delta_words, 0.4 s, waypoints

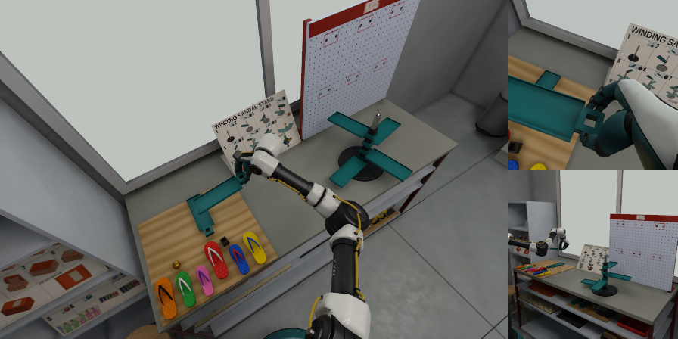R -139 763 549, -28 91 -29, -49 13 86, 34, tips 15 23 124, 24 72 125, 7 72 125, -10 43 56, -22 42 51. Base. Camera 1025, -10 79 60, 99 12 0

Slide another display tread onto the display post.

R right 23 up 70 away 4 tipaway 2 ccw 23 tipleft 6 close 15t503538484i498481495m499479492r500500500l500500500 B500500500
